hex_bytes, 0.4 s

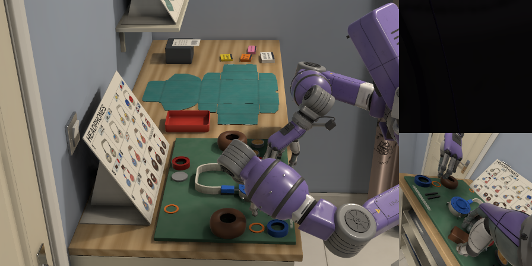R 210 940 1475, -4 100 -2, -95 -4 -32, 37, tips 15 21 124, 24 72 125, 7 73 125, -10 40 66. L 124 910 1253, 0 100 0, -45 0 -89, 31, tips 15 -24 124, 24 -70 125, 6 -70 125, -10 -41 66. Base. Camera 988, -1 48 87, 100 3 0

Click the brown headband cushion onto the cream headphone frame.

81080A8817FF7FF7E49E2800800800800800800800800800800800800800800800800800800AE1800800800800800800800800800800800800800800800
